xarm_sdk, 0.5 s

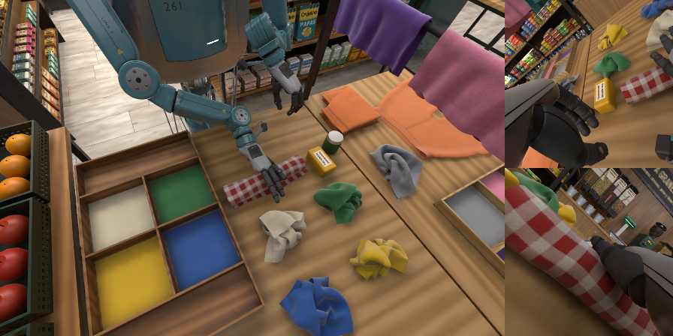R 543 53 742, 47 0 -88, 88 -1 47, 30, tips 56 103 74, 27 143 97, 5 154 102. L 388 188 883, 8 4 -100, -88 -46 -9, 22, tips 15 -28 124, 21 -65 125, 4 -65 126. Base. Camera 822 -151 1379, -47 26 -85, 42 91 4
right.set_servo_cartesian([543.0, 53.1, 741.9, 152.1, -0.3, 89.5])
right.set_gripper_position(267)
right.move_thumb(56.2, 103.2, 74.3)
right.move_index(26.7, 143.3, 97.0)
right.move_middle(4.5, 153.5, 102.0)
left.set_servo_cartesian([387.9, 187.7, 883.3, -175.0, 0.2, -62.2])
left.set_gripper_position(192)
left.move_thumb(15.4, -28.5, 124.0)
left.move_index(21.1, -65.3, 125.4)
left.move_middle(3.7, -65.0, 125.7)
base.move(0.0, 0.0, 0.0)

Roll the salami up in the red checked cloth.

right.set_servo_cartesian([539.6, 51.9, 754.6, 152.3, 0.2, 89.5])
right.set_gripper_position(262)
right.move_thumb(55.3, 104.4, 74.9)
right.move_index(26.8, 143.5, 96.8)
right.move_middle(4.6, 153.5, 101.9)
left.set_servo_cartesian([388.3, 187.6, 883.2, -175.0, 0.3, -62.2])
left.set_gripper_position(198)
left.move_index(21.4, -65.8, 125.7)
left.move_middle(4.0, -64.8, 126.6)
base.move(-0.2, 0.0, 0.0)
